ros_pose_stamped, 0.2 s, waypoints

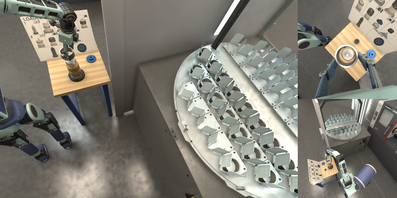R 126 -498 252, 17 20 -97, 80 -59 2, 77. Base. Camera -672 -470 1032, 34 -34 -88, -50 -85 14
pose: {position: {x: 0.1256, y: -0.4984, z: 0.2518}, orientation: {x: -0.885, y: -0.448, z: -0.122, w: 0.049}}
gripper: {position: 0.0766}
base: {forward: 0.0000, left: 0.0000, turn_left: 0.000}

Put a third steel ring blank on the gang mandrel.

pose: {position: {x: 0.1268, y: -0.4991, z: 0.2218}, orientation: {x: -0.884, y: -0.448, z: -0.125, w: 0.050}}
gripper: {position: 0.0661}
base: {forward: -0.0001, left: -0.0001, turn_left: 0.000}
